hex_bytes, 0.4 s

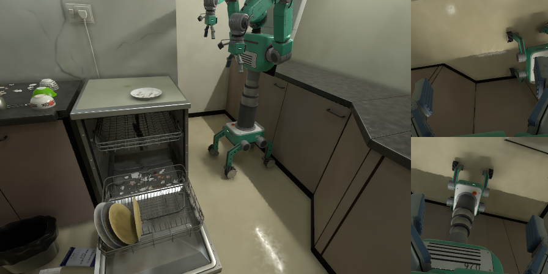R 33 140 1558, 0 100 0, -38 0 93, 116. L 158 241 1075, 0 100 0, -38 0 93, 116. Base. Camera 1103, 2 52 85, 100 -5 0

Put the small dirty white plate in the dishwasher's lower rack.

7FF7E57FF8008008000008007E780B80080080000080EB6D696
